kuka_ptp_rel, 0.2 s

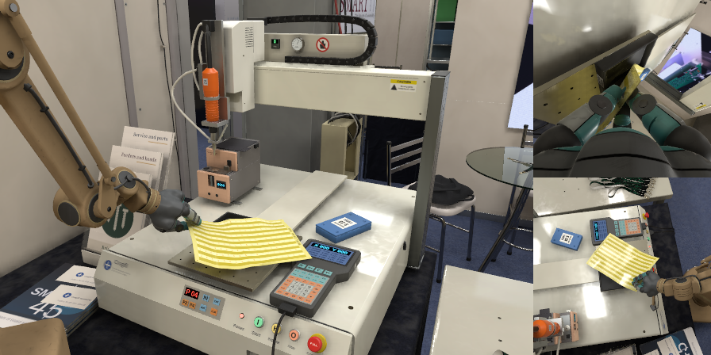R joints -51 29 155 -36 49 55, 459 376 106, 76 22 -61, 62 7 78, 0, tips 0 -11 120, 9 5 119, -9 5 119. Torso joints 178. Camera 324 -603 595, 30 88 -36, 95 -33 -1

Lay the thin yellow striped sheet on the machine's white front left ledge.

SET_index({index_x -2.2, index_y -1.1, index_z -1.9})
SET_middle({middle_x 2.7, middle_y -1.6, middle_z -2.4})
